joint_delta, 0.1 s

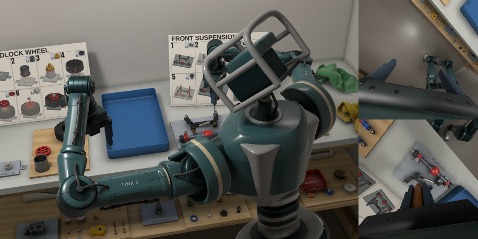R joints 82 46 -74 97 -94 101 23, 483 -227 154, 0 0 -100, -44 90 0, 20. L joints 128 78 -96 112 111 -115 39, 339 372 308, 0 0 -100, 0 -100 0, 110. Torso joints 405. Base. Camera -733 849 1213, 65 -49 -58, -61 -79 -3

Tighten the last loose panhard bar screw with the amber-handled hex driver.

R494498504501497501671495 L500499500499500500500500 B500500500
